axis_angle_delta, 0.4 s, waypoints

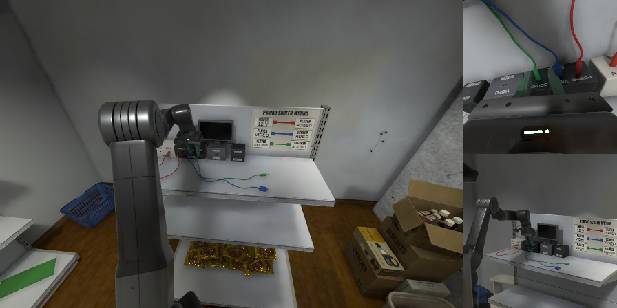R 582 -424 74, 15 -22 -97, 83 56 0, 32. Base. Camera -101 -62 524, 63 -57 -53, -67 -74 0

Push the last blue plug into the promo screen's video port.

position: -11.5 -3.0 -0.2; rotation: 0.00 0.00 -1.00 25.5; gripper: 3.7
base: 0.0 0.0 0.0
